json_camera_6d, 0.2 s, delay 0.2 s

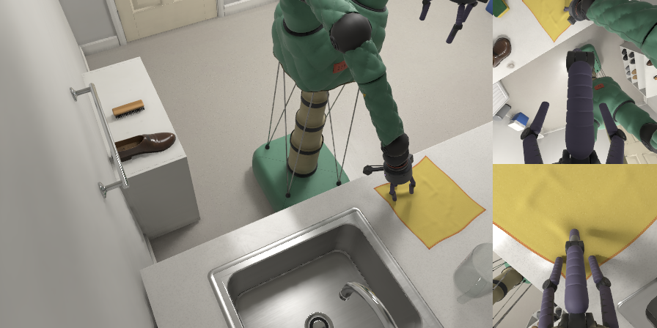R 513 89 1338, 34 61 72, 24 68 -69, 55. L 496 -343 1008, 1 57 82, -91 35 -23, 102. Camera 2082, -1 -57 -82
{"right": {"position": [0.513, 0.089, 1.338], "rotation": [0.909, -0.408, -0.085, 0.241, 0.681, -0.691], "gripper": 0.055}, "left": {"position": [0.496, -0.343, 1.008], "rotation": [0.420, 0.743, -0.521, -0.907, 0.350, -0.233], "gripper": 0.102}}

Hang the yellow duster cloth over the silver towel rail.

{"right": {"position": [0.504, 0.089, 1.346], "rotation": [0.911, -0.402, -0.090, 0.232, 0.682, -0.694], "gripper": 0.039}, "left": {"position": [0.496, -0.342, 1.008], "rotation": [0.420, 0.743, -0.522, -0.908, 0.350, -0.233], "gripper": 0.102}}
